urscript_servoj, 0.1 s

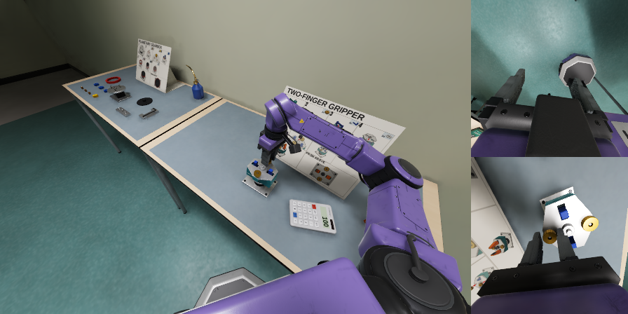R joints 72 56 121 111 33 138 152, 472 -242 914, 1 0 -100, -46 89 -1, 31. L joints 163 81 47 97 -3 -163 89, 399 481 1074, 0 0 -100, 0 -100 0, 94. Torso joints 648. Base. Head -15 48. Camera 126 -20 1362, 65 -17 -74, -26 -97 0
servoj([1.2579, 0.9788, 2.1062, 1.9355, 0.5773, 2.4084, 2.6451]) # right
rq_move(172) # right
servoj([2.8463, 1.4160, 0.8162, 1.6892, -0.0514, -2.8468, 1.5447]) # left
rq_move(0) # left
set_torso([0.648])
set_base([0.000, 0.000, 0.0000])
set_head([-0.2618, 0.8385])

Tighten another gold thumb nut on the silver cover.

servoj([1.2909, 0.9865, 2.0727, 1.9342, 0.6128, 2.3830, 2.4735]) # right
servoj([2.8460, 1.4169, 0.8164, 1.6893, -0.0521, -2.8469, 1.5442]) # left
set_base([0.000, 0.000, 0.0001])
